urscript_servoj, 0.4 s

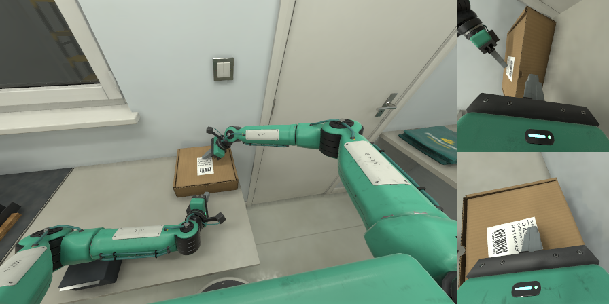R joints 84 24 -105 78 -61 33 -53, 694 23 100, 14 69 -71, 99 -10 11, 0. L joints 47 33 -95 125 -23 -78 3, 494 27 66, 88 -27 -39, -41 0 -91, 0. Torso joints 631. Base. Camera 137 -12 647, 72 -11 -69, -15 -99 0
servoj([1.4604, 0.4203, -1.8261, 1.3540, -1.0707, 0.5829, -0.9169]) # right
rq_move(255) # right
servoj([0.8182, 0.5798, -1.6571, 2.1837, -0.3975, -1.3552, 0.0587]) # left
rq_move(255) # left
set_torso([0.631])
set_base([0.000, 0.000, 0.0000])

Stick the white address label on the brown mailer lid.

servoj([1.4770, 0.4403, -1.8623, 1.4257, -1.1044, 0.5467, -0.8578]) # right
rq_move(248) # right
servoj([0.8188, 0.5798, -1.6566, 2.1835, -0.3961, -1.3549, 0.0585]) # left
rq_move(247) # left
